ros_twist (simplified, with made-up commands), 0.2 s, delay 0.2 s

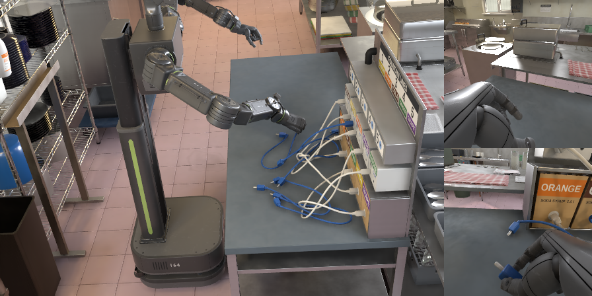R 593 -103 42, 19 55 -81, 93 -37 -4, 5, tips 17 26 105, 13 49 105, 6 38 53, -8 37 47, -18 35 43. L 446 355 228, 42 -50 -76, -77 -64 0, 17, tips 13 -19 104, 13 -60 105, 5 -37 62, -8 -34 56, -18 -33 50. Base. Camera 412 -1928 1178, -7 83 -55, 100 2 -9

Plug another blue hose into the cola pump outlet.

right_twist: {linear: {x: -0.001, y: 0.010, z: -0.030}, angular: {x: 0.00, y: 0.00, z: 0.00}}
right_gripper: {position: 0.000}
right_thumb: {thumb_x: -0.005, thumb_y: -0.003, thumb_z: 0.005}
right_index: {index_x: 0.000, index_y: 0.000, index_z: 0.000}
right_middle: {middle_x: 0.000, middle_y: 0.000, middle_z: 0.000}
right_ring: {ring_x: 0.000, ring_y: 0.000, ring_z: 0.000}
right_little: {little_x: 0.000, little_y: 0.000, little_z: 0.000}
left_twist: {linear: {x: 0.000, y: 0.000, z: 0.000}, angular: {x: 0.00, y: 0.00, z: 0.00}}
left_gripper: {position: 0.017}
left_thumb: {thumb_x: 0.000, thumb_y: 0.000, thumb_z: 0.000}
left_index: {index_x: 0.000, index_y: 0.000, index_z: 0.000}
left_middle: {middle_x: 0.000, middle_y: 0.000, middle_z: 0.000}
left_ring: {ring_x: 0.000, ring_y: 0.000, ring_z: 0.000}
left_little: {little_x: 0.000, little_y: 0.000, little_z: 0.000}
cmd_vel: {linear: {x: 0.000, y: 0.000}, angular: {z: 0.00}}
